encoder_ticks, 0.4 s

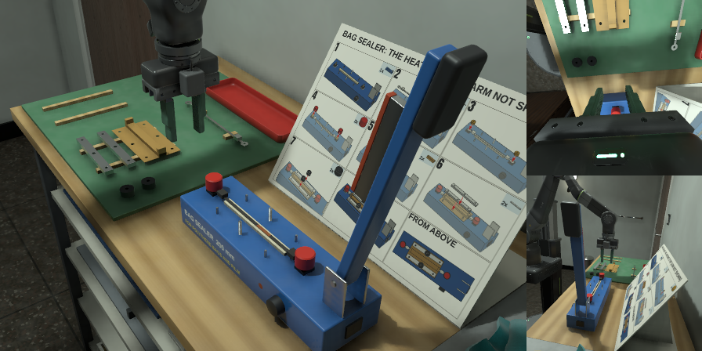R joints -96 39 82 1 59 91, 71 521 128, -1 0 -100, -7 100 0, 40. Torso joints 472. Base. Camera 816 198 571, -70 45 -55, 53 85 1
959,2489,2978,2054,2723,3088,40,472,0,0,2048

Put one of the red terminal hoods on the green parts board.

1059,2512,2966,2045,2712,2986,40,472,0,0,2048
